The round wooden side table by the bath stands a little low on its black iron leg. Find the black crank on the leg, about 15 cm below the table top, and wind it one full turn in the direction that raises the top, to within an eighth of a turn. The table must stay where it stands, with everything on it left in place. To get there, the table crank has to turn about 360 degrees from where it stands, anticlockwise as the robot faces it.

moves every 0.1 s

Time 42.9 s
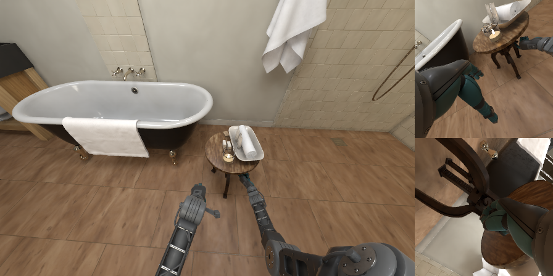C545 R573717385547504588412505547000t533578594i526607622m505541564r490538559e565655262 L494672316500600500496500400096t515512623i521394624m504394625r487393622e459643210

R497492506503499501500i497506498
R496492507502499502500i497507498
R495493507502499502500
R494493507503499502500i496507497
R493493507503499502500
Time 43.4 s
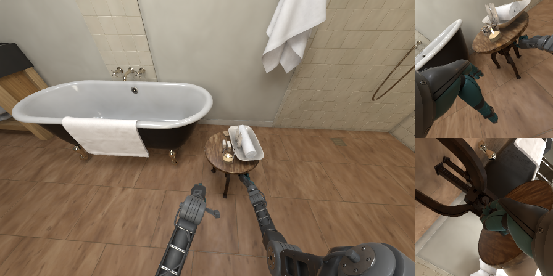C545 R572714386545501589411505545000t533578594i529607623m505541564r490538559e566655262 L494672316500600500496500400096t515512623i521394624m504394625r487393622e459643210

R493493507503499502500i495507497
R493493506503499503500i495509496
R492494506503499503500
R492494506503499502500i495509496
R492495506502499502500
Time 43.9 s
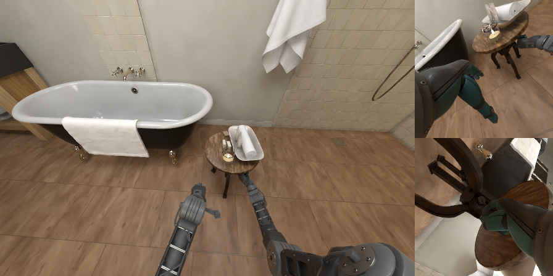C545 R570712386542499591409502542000t533578594i529608622m505541564r490538559e566655262 L494672316500600500496500400096t515512623i521394624m504394625r487393622e459643210

R491495506502499502500i494509497
R491496505502499502500
R490497505502499502500
R490498504i497510496
R489499503501499501500i498510495
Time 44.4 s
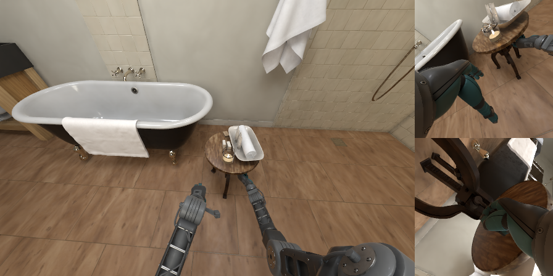C545 R568710388540497591409500540000t533578594i525608622m505541564r490538559e566655263 L494672316500600500496500400096t515512623i521394624m504394625r487393622e459643210

R489501500500498501500
R489501500i499510495
R489501499
R488501499499498501500i500510496
R488501500i500510496
